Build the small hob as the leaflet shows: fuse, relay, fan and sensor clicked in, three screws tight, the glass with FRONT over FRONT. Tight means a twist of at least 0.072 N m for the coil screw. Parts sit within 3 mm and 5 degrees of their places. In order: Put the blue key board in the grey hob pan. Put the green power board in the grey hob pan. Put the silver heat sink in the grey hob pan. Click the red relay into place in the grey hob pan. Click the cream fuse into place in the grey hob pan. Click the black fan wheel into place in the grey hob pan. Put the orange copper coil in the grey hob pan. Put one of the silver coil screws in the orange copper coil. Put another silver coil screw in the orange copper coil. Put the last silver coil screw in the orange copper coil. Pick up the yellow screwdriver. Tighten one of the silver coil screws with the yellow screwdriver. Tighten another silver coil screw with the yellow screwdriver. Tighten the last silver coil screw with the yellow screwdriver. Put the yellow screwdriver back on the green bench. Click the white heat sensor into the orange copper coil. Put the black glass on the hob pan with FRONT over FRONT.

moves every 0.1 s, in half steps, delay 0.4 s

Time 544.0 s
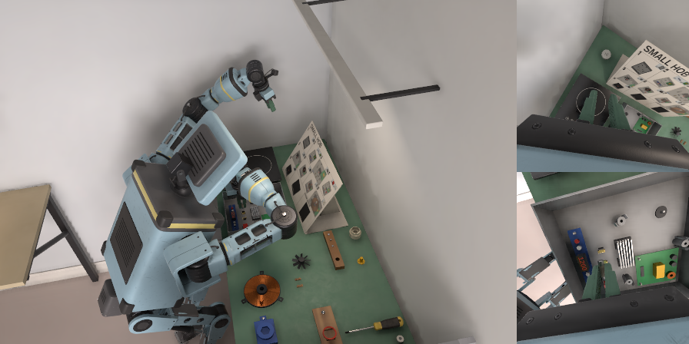C543 R457849564500600500599500515009e500804501 L493780648526596513546500411022e414767632

R500520500
R502518501
R500516500
R500516500
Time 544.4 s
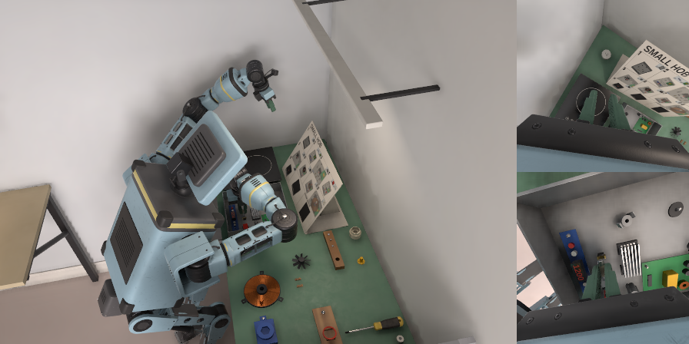C543 R457858564500600499599500515009e500808501 L493780648526596513546500411022e414767632

R500518500
R500518500
hold
hold
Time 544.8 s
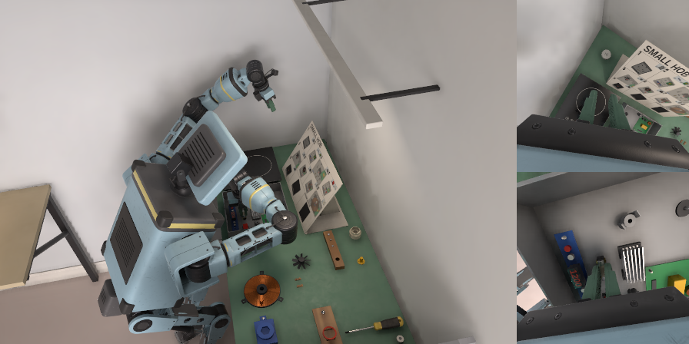C543 R457861564500600500599500514009e500809501 L493780648526596513546500411022e414767632

R500514500500498500500
hold
hold
R500510500
R500506500
R500502500
R500498500
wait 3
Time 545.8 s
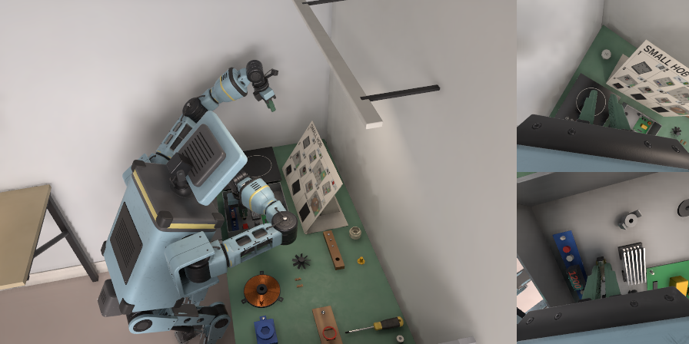C543 R457862564500600500599500515009e500810501 L493780648526596513546500411022e414767632

R500498500500500500514
R500498500500500500507
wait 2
R500490500
R500474500
R501452498
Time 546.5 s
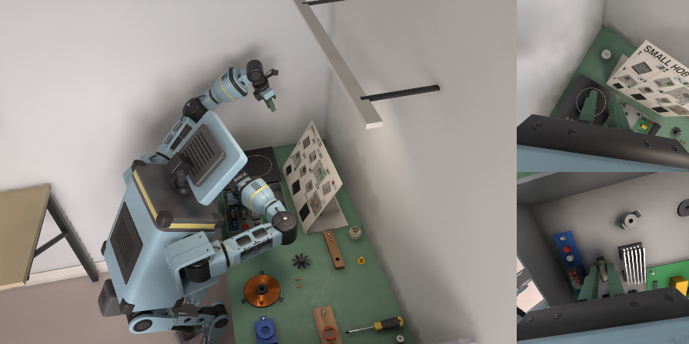C543 R457861564500600500599500515016e500810501 L493780648526596513546500411022e414767632

R503434495
R514432484500504500526
R529446467500508500500
R544466448500512500500e526480439
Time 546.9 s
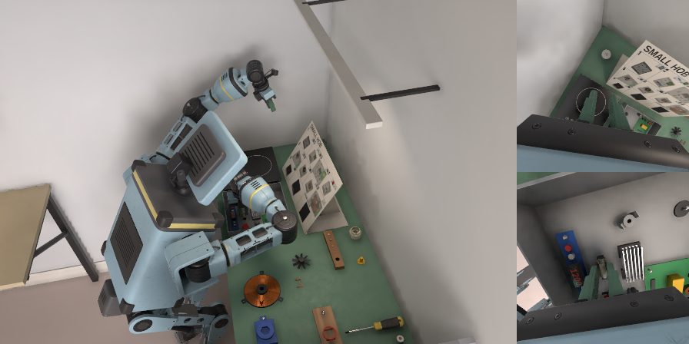C543 R457857564500600500599500515016e500807501 L493780648526596513546500411022e414767632

R558486432500516500500e528488420
R564496424500518500500
R568498421499518502500
R568502419497518501500
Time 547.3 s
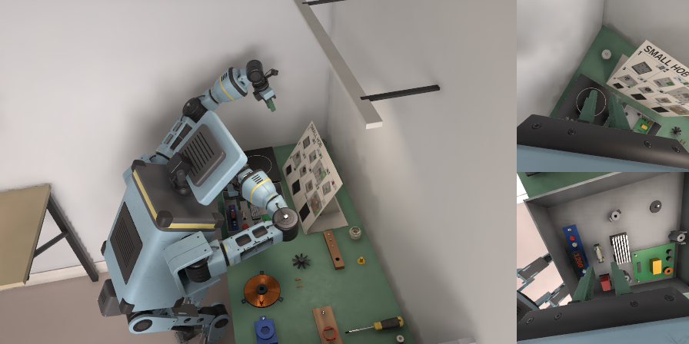C543 R461844559500600500599500511042e503801493 L493780648526596513546500411022e414767632

R568500419498518499500
R568500419500520500500
R568500421500520500500
R568500421498518499500e489500405
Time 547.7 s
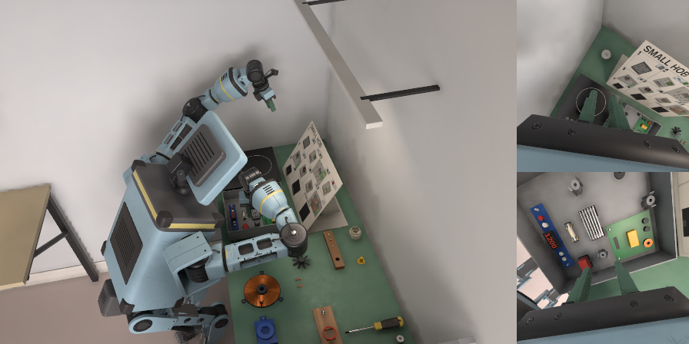C543 R475843542500600501600500498042e508802471 L493780648526596513546500411022e414767632

R568500419498518499500e483498404
R569504422500518500500e478502410
R571510427500518500500
R570522440498518499500
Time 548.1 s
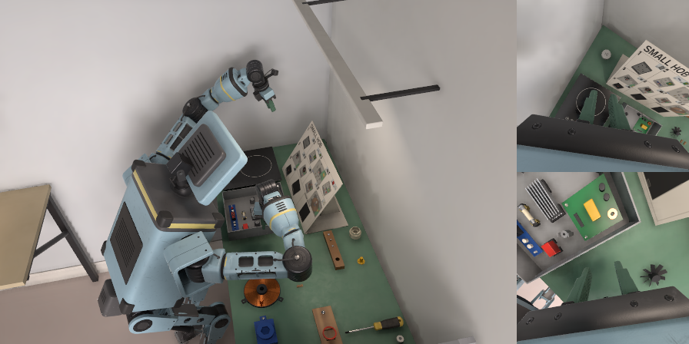C543 R490843524500600501599500483042e508803449 L493780648526596513546500411022e414767632

R564536457498516499500
R549546474500512500500
R527548488
R511542494
